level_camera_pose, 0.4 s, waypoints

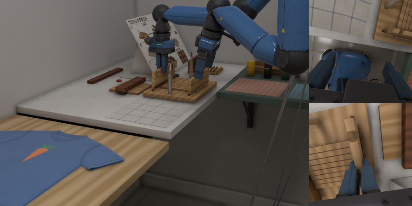R 25 417 1679, 0 100 -1, -90 0 44, 11. L 163 352 1415, -16 96 25, 43 -16 89, 94. Base. Camera 506, 0 32 95, 100 1 0
R506604670500600499410500544011 L541588604484596525543484589094 B500500500

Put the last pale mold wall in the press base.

R506608670500600499410500544000
